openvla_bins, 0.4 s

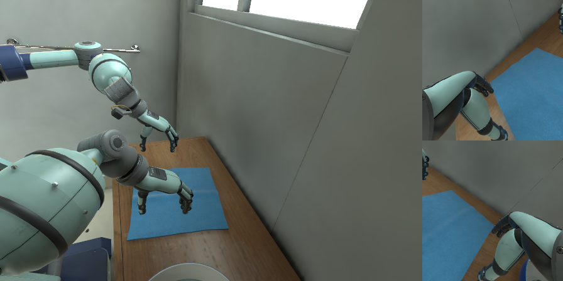R -116 158 520, -11 84 53, 93 -9 34, 80, tips 15 -1 124, 21 94 125, 4 94 125, -13 95 122. L -180 26 728, -12 83 54, -98 0 -21, 80, tips 15 1 125, 21 -94 125, 4 -94 125, -13 -95 122. Camera 548, 11 -84 -53

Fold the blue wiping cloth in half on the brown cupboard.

145 158 171 125 148 140 212 128 128 128 128 128 128 128 128 128 128 128 128 157 170 152 131 120 124 212 128 128 128 128 128 128 128 128 128 128 128 128
